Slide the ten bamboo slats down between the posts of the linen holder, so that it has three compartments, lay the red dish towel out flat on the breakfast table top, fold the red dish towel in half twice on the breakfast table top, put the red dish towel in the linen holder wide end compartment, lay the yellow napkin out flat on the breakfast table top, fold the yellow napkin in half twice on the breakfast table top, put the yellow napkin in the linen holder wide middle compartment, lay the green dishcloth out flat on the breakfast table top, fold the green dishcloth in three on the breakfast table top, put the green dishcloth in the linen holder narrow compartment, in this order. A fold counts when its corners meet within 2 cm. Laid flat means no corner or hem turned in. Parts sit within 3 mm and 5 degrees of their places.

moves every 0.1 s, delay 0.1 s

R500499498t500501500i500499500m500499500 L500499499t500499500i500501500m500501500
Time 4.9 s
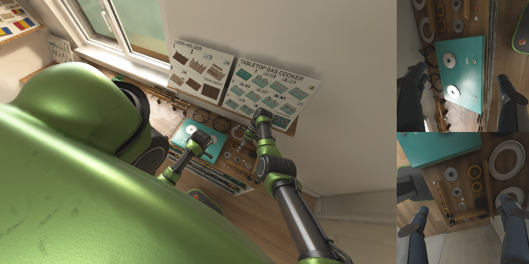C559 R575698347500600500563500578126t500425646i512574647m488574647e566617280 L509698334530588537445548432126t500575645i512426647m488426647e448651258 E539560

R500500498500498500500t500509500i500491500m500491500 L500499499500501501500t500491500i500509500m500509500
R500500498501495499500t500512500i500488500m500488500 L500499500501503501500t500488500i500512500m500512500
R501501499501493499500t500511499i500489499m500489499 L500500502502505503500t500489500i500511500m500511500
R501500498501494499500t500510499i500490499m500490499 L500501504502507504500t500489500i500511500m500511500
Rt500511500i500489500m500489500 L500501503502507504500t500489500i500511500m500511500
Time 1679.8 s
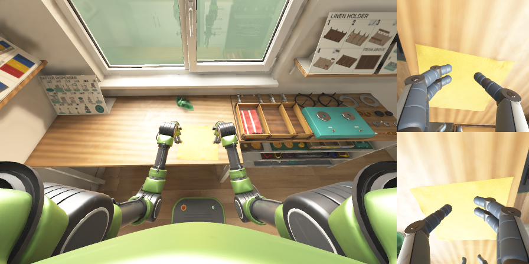C558 R527694360488599506495505400040t500471646i512528646m488528647e551654257 L467694360512599506493495600040t500529645i512472646m488472647e446654257 E500558

R497525479509500494500 L504524483509502506500
R497524483509499494500 L503523487509502506500
R497522487508500495500 L502520490508501505500
R497520490507500495500 L502518493507501505500
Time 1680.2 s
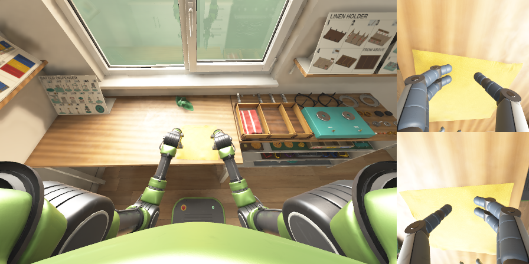C558 R526702354495599515496515401040t500471646i512528646m488528647e554654246 L468702356506599515495485599040t500529645i512472646m488472647e444654247 E500558

R498517492506500496500 L501516494506500504500
R499516494505499496500 L501515495506500504500
R500512496504500497500 L501512496505500503500
R500509498503500498500 L500508497
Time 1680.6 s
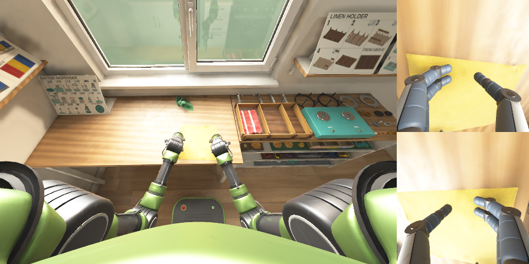C558 R526707352499598522497522402040t500471646i512528646m488528647e555654241 L468707354501598522496478598040t500529645i512472646m488472647e443654243 E500558

L500504498502500501500
R500502499502500499500 L500502499
hold
hold
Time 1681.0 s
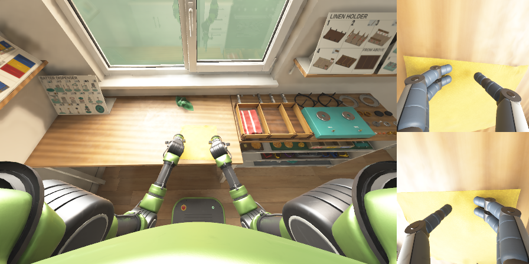C558 R526709352501597524497524403040t500471646i512528646m488528646e556654241 L468709354500597524496476597040t500529645i512472646m488472647e442654242 E500558

R500501500500500500500
hold
hold
R501501499i500501501
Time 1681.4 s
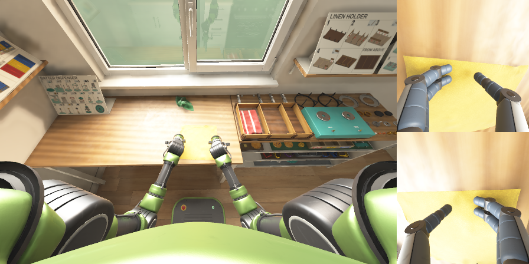C558 R526709352501597524497524403040t500471646i512528646m488528646e556654241 L468709354500597524496476597040t500529645i512472646m488472647e442654242 E500558

R501501498 L500500498
R500502495 L499500495
R500502492 L499500491i500500501
R500502488 L500500486
R500501485i500503501m500503501 L500500482
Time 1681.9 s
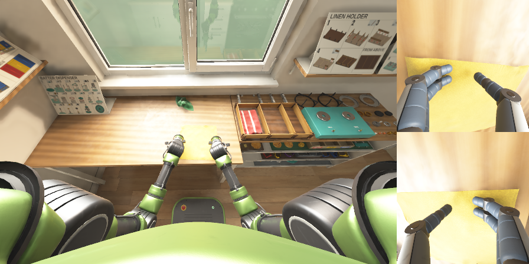C558 R526709350501597524497524403038t500471646i512525646m488526646e556654240 L468709353500597524496476597040t500529645i512473647m488472647e442654241 E500558

R500501483i500504501 L501500479
R501501482i500505501 L500500479i500498500
R501501482m500504501 L500500479i500497500
R501501482i500505501 L500500480
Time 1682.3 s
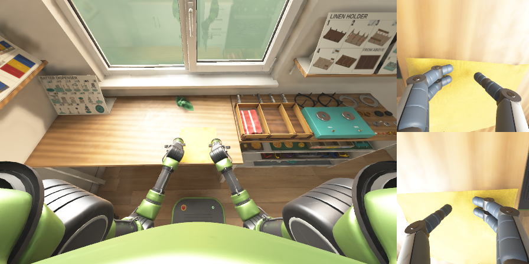C558 R526709346501597524497524403038t500471646i512526646m488527646e558654236 L468709347500597524496476597039t500529645i512473647m488472647e440654236 E500558

R501501481i500505501 L500500480
R501502481m500504501 L500499480
R501502481i500505501m500504501 L500499480
R501502481i500505501 L500499479
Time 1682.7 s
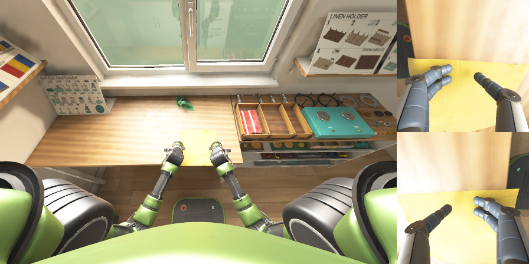C558 R526709341501597524497524403039t500471646i512527646m488527647e560653232 L468709341500597524496476597040t500529645i512472646m488472647e438653231 E500558

R501502482m500504501 L500499479i500498500
R500502484i500505501 L500499481i500499500
R500502486 L501500484
R500502490i500506501 L501500489i500501500
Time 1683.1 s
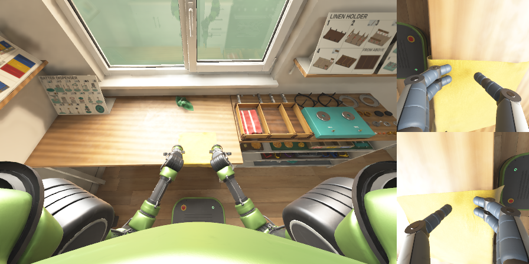C558 R526709336501597524497524403039t500471646i512527646m488527647e562652228 L468708335500597524496476597041t500529645i512471647m488472647e435652226 E500558

R501502493m500504501
Rm500505501
hold
hold
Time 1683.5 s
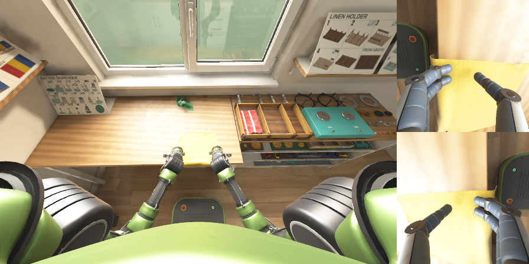C558 R526709334501597524497524403040t500471646i512528646m488528647e564652226 L468708333500597524496476597040t500529645i512472647m488472647e434651224 E500558

hold
Ri500504502
hold
hold
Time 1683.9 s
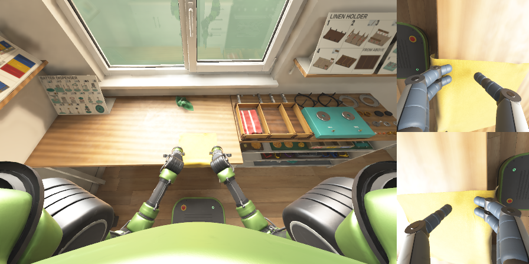C558 R526708334501597524497524403040t500471646i512528647m488529647e564652226 L468708333500597524496476597040t500529645i512472647m488472647e434651224 E500558

hold
Rm500503500
hold
Ri500505501m500502500
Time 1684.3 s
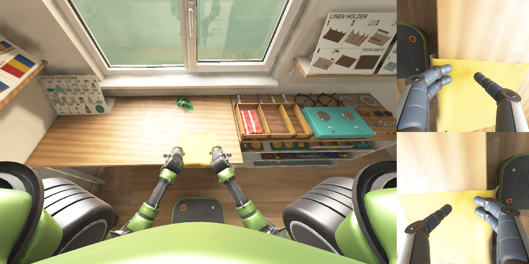C558 R526708334501597524497524403041t500471646i512528647m488529647e564652226 L468708333500597524496476597040t500529645i512472647m488472647e434651224 E500558

hold
R500500498501500500500 L500497499501500501500
R500496498m500501501 L500493499502500501500
R500491497503500500500m500500501 L500489498503500500500
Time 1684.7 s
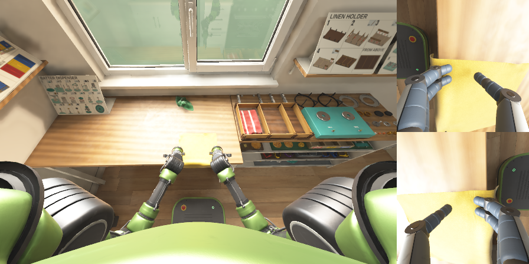C558 R526708334501597524497524403041t500471646i512528647m488530647e564652226 L468708333499597524497476597040t500529645i512472647m488472647e434651224 E500558

R500485496504500500500i500504500m500499500 L500485496504500500500
R500484493506500500500i500499499m500498499 L500486494505500499500
R500486491507500501500i500496499m500498499 L499488492506500499500
R501490487507500502500 L499492488507500498500
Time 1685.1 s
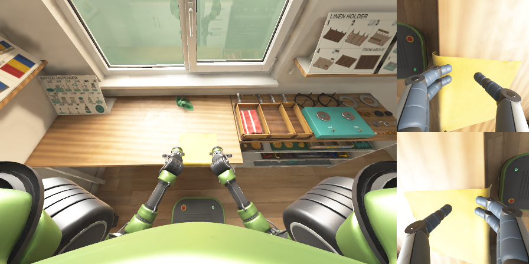C558 R526704332501596529497529404042t500471646i512531647m488529647e565651224 L468704332500596529497471596040t500529645i512472647m488472647e432651222 E500558

R502494482507500503500 L499493483508500498500
R502495476507499503500 L499495476508501497500
R503497469508500503500 L498496470508501497500
R502498462508499503500 L498498464508501497500
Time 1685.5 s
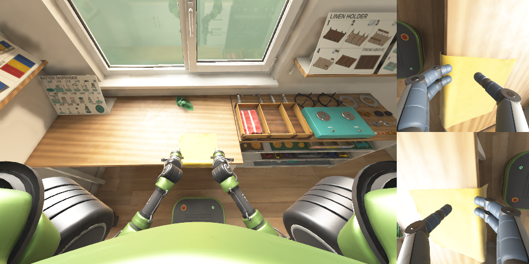C558 R526702327498593536496536407040t500471646i512529647m488528646e570649218 L468702327502593536496464593040t500529645i512472647m488472647e428648215 E500558

R503499456508500503500 L498499458507500497500
R504499459507499502500 L498499460506500498500
R504498466505499502500 L498500466505500498500
R503499478503500501500 L499500478
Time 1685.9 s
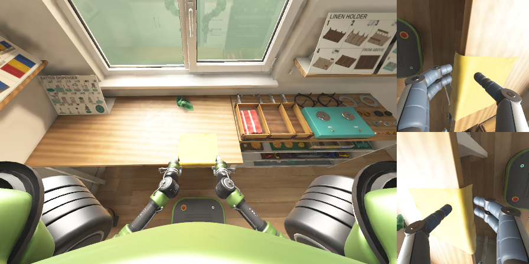C558 R527702315495590544496543410040t500471646i512529647m488528646e583643211 L467701315505590543495457590040t500529645i512472647m488472647e416642208 E500558

hold
hold
hold
R500500499
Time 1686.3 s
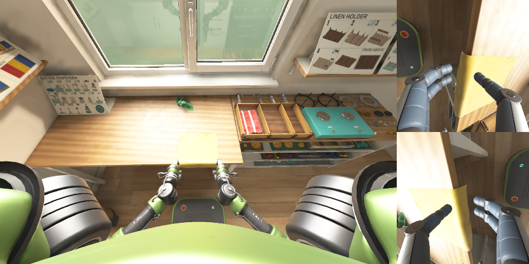C558 R528701311495589545495545411040t500471646i512529647m488528646e590640211 L467701311506589545495455589040t500529645i512472647m488472647e409639207 E500558

hold
hold
Lt500516500i500507500m500507500
Lt500530500
Lt500523501
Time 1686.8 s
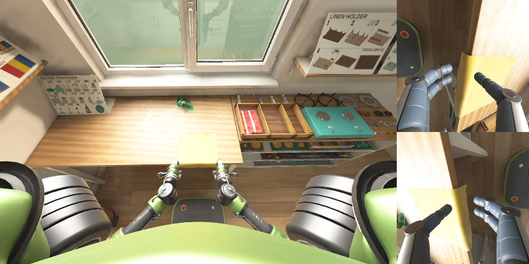C558 R528701311495589545495545411040t500471646i512529647m488528646e590640211 L467701311506589545495455589041t500530645i512472647m488472647e409639207 E500558

Lt500523498
Lt500521497
Lt500519496
Lt500516496
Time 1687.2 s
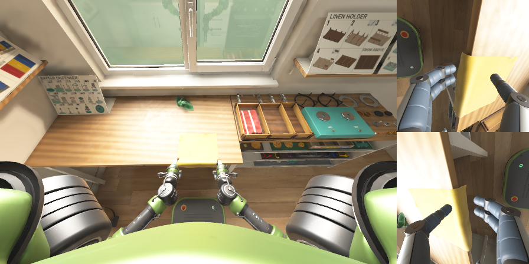C558 R528701310495589545495545411040t500471646i512529647m488528646e590640211 L467701311506589545495455589069t500565645i512479646m488479647e409639207 E500558

Lt500514496
Lt500512495
Lt500512494
Lt500512493
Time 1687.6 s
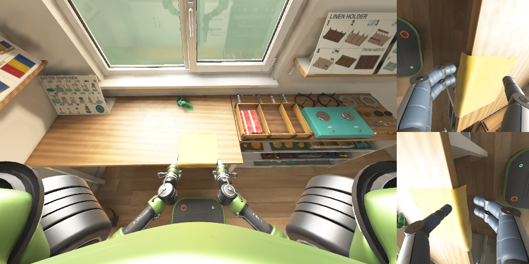C558 R528701311495589545495545411040t500471646i512529647m488528646e590640211 L467701311506589545495455589089t500585640i512479646m488479647e409639207 E500558

hold
hold
Rt500479500i500493500m500493500
Rt500472501
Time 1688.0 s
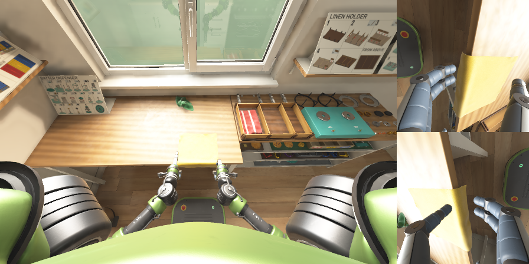C558 R528701311495589545495545411040t500471646i512529647m488528646e590640211 L467701311506589545495455589100t500596633i512479646m488479647e409639207 E500558

Rt500475500
Rt500476497
Rt500479496
Rt500482496
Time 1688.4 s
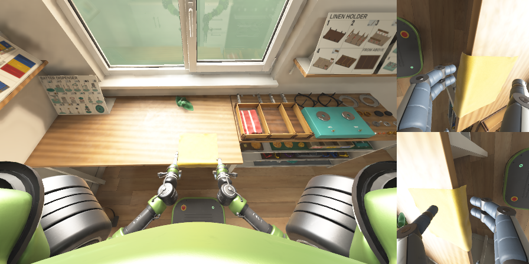C558 R528701311495589545495545411064t500441646i512522647m488522646e590640211 L467701311506589545495455589101t500597633i512479646m488479647e409639207 E500558

Rt500486496
Rt500488496
Rt500489496
Rt500490496
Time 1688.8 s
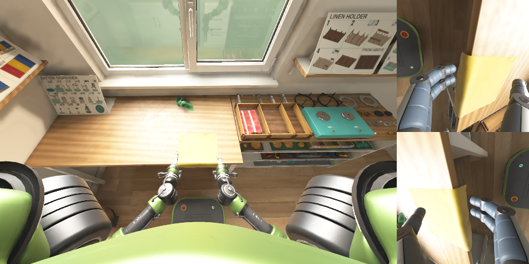C558 R528701311495589545495545411085t500419641i512522647m488522646e590640211 L467701311506589545495455589101t500597633i512479646m488479647e409639207 E500558

Rt500490495
Rt500490494
hold
Rt500497498
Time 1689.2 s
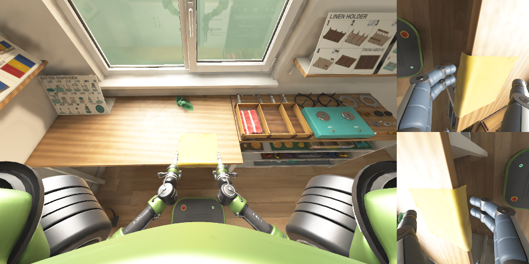C558 R528701311495589545495545411098t500406635i512522647m488522646e590640211 L467701311506589545495455589101t500597633i512479646m488479647e409639207 E500558

hold
hold
R500500501
hold
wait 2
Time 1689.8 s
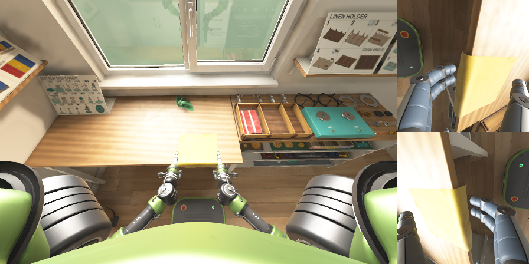C558 R528701311495589545495545411102t500403633i512522647m488522646e590640211 L467701311506589545495455589101t500597633i512479646m488479647e409639207 E500558

R500506500502500500500 L499505500502500500500
R500512500503500500500 L499512500504500500500
R500522499506500500500 L500521500506500500500
R500528500508500500500 L501528500508499500500
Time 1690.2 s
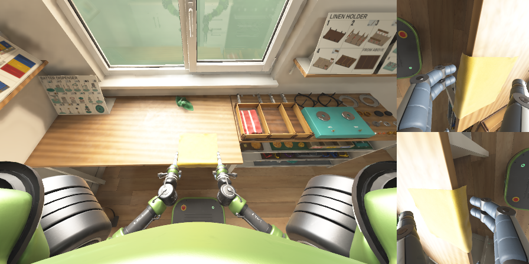C558 R528704311495588547495547412101t500403633i512522647m488522646e590640211 L467703311505588547495453588101t500597633i512479646m488479647e409639208 E500558

R500532500510500500500 L501531501509499500500
R499532501510501500500 L501531502510499500500
R499530502509500500500 L501529503509500500500
R499528503508500500500 L501527503508500500500
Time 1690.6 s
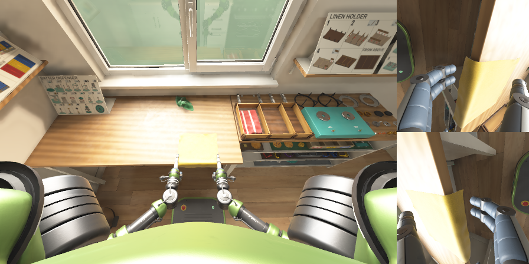C558 R528713311495583556495555417101t500403633i512522647m488522646e591641216 L467713311505583555494445583101t500597633i512479646m488479647e407641212 E500558

R500526505507500500500 L500526504507500500500
R500524506507501500500 L500524504507500500500
R500519506505501500500 L500519505506500500500
R500513504504500500500 L500514504
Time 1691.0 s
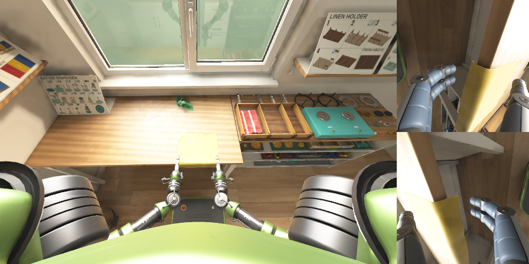C558 R528721313496578562494562422101t500403633i512522647m488522646e589644220 L467721313505578562494438578101t500597633i512479646m488479647e409643216 E500558

R500507502
L500504501
hold
hold
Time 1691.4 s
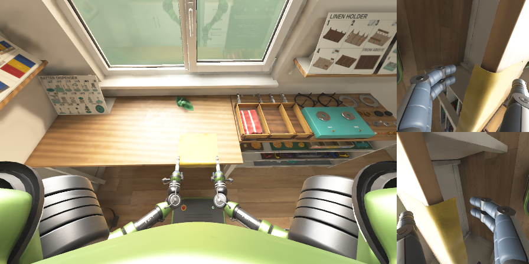C558 R528724314495577564494564423101t500403633i512522647m488522646e587645221 L467724313505577564494436577101t500597633i512479646m488479647e411644218 E500558

hold
R500500500 L499503500
R500501500 L499507500
L499510500
R500502500 L499512499
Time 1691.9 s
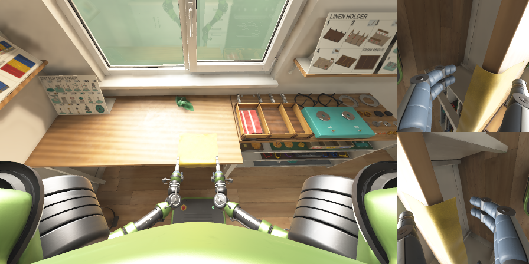C558 R528724314495577564495564423101t500403633i512522647m488522646e587645221 L467725314505577564494436577101t500597633i512479646m488479647e411644218 E500558

L499512499
L499511499
L500508500
R500500500
